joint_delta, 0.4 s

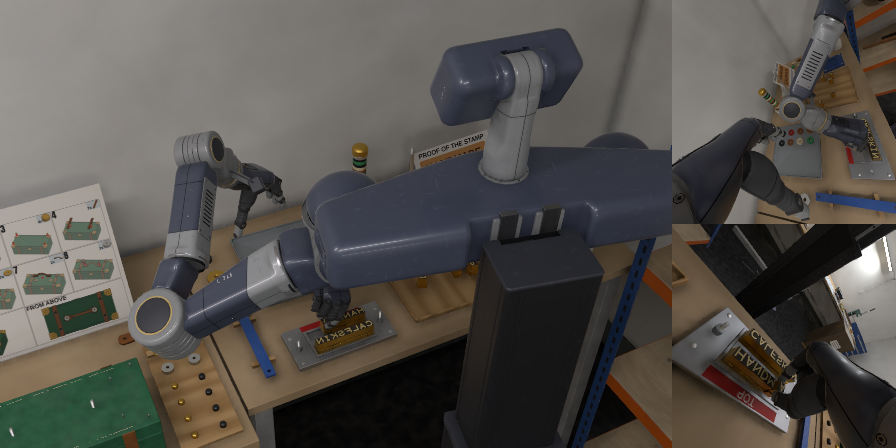R joints -34 64 -87 18 116 -87 -153, 340 187 852, -7 30 -95, -98 -19 1, 3, tips 16 34 124, 17 59 126, 7 45 62, -10 43 56, -22 42 51. L joints 85 69 -71 108 95 -82 -33, 403 301 1106, 0 0 -100, -63 78 0, 96, tips 15 12 123, 21 -106 124, 4 -106 125, -13 -107 122, -28 -104 102. Torso joints 685. Base. Camera -804 438 2147, 73 -17 -66, -23 -97 0

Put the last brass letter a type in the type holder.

R483493506467500499479497t502515495i502485495m500500500r500499500l500500500 B500500500
